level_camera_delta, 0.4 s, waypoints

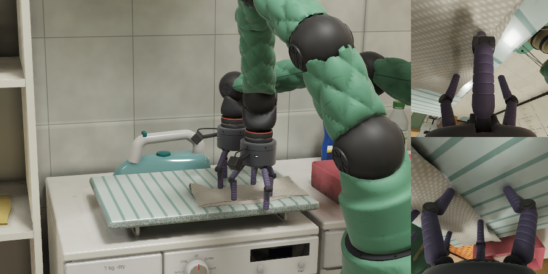R 74 524 1659, 0 100 0, -37 0 93, 90. L 124 525 1520, 0 100 1, 98 0 -18, 93. Camera 592, 0 24 97, 100 -1 0

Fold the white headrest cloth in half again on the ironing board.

R502499495500500500466 L498498505500499500490
